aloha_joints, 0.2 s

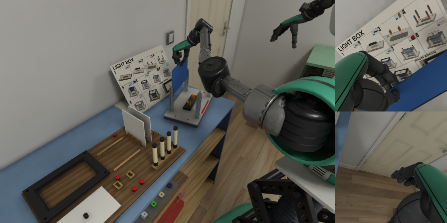R joints -1 116 23 116 100 -64 38, 446 -305 1252, 0 0 -100, 100 0 0, 96, tips 15 -12 123, 21 106 124, 4 106 125, -13 107 122, -28 104 102. L joints 88 6 -64 44 32 -89 64, 694 121 1143, 3 3 -100, -82 -57 -4, 0, tips 15 -39 124, 23 -54 125, 6 -53 125, -10 -43 56, -22 -42 51. Torso joints 348. Base. Camera -124 637 1554, 70 -38 -60, -48 -88 -1
[1.533, 0.105, -1.110, 0.767, 0.550, -1.550, 1.125, 0.00, 0.015, -0.039, 0.124, 0.023, -0.054, 0.125, 0.006, -0.053, 0.125, -0.010, -0.043, 0.056, -0.022, -0.042, 0.051, -0.019, 2.026, 0.397, 2.026, 1.749, -1.114, 0.655, 1.00, 0.015, -0.012, 0.123, 0.021, 0.106, 0.124, 0.004, 0.106, 0.125, -0.013, 0.107, 0.122, -0.028, 0.104, 0.102, 0.348, 0.000, 0.000, 0.000]

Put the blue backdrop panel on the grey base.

[1.519, 0.109, -1.111, 0.775, 0.544, -1.544, 1.134, 0.00, 0.015, -0.052, 0.119, 0.022, -0.048, 0.123, 0.006, -0.046, 0.122, -0.011, -0.042, 0.056, -0.021, -0.042, 0.051, -0.018, 2.024, 0.396, 2.027, 1.749, -1.115, 0.655, 1.00, 0.015, -0.012, 0.123, 0.021, 0.106, 0.124, 0.004, 0.106, 0.125, -0.013, 0.107, 0.122, -0.028, 0.104, 0.102, 0.348, 0.000, 0.000, 0.000]
